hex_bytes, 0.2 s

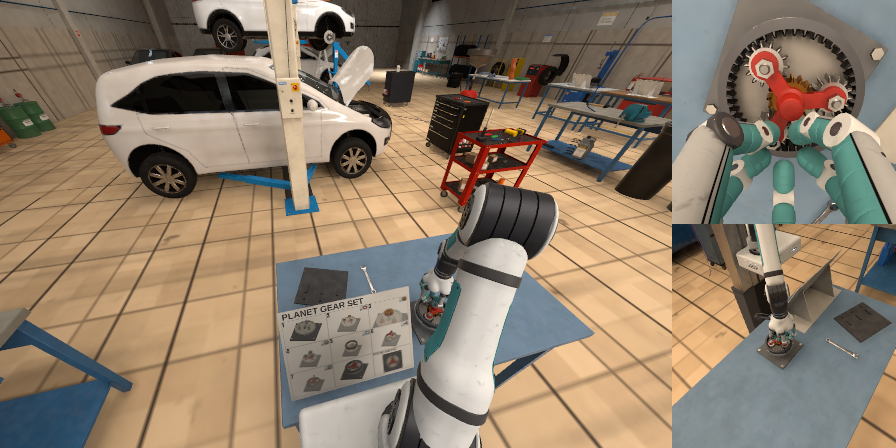R 366 771 500, -1 100 0, -97 0 25, 22, tips 0 -19 147, 18 -6 146, 11 15 146, -11 15 146, -18 -6 147. Base. Camera 883, 0 63 78, 100 0 0

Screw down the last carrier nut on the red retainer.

7D37FA82F7FE80D2F5DB9800800800800800800800800800800800800800800800800800800
